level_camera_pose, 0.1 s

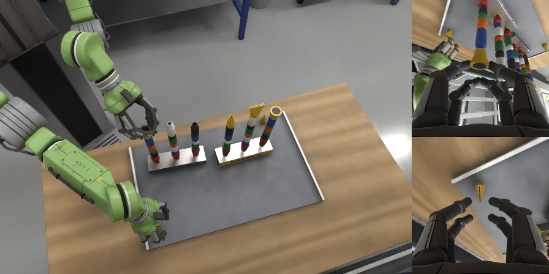R -129 903 161, 21 98 -3, 11 0 99, 30, tips 19 -23 147, 18 23 147, -18 23 147, -18 -23 146. L -147 709 375, 49 77 -41, 61 3 79, 26, tips 18 19 145, 18 -23 145, -18 -4 146, -18 5 146. Base. Camera 992, 1 89 45, 100 -1 0
R468726290521598497511500599030t500500500i500500500m500500500r500500500 L463677344549577459561503579026t500500500i500500500m500500500r500500500 B500500500

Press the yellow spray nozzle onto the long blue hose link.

L463680344549577460561503579011t501464479i501552464m500547453r500452455
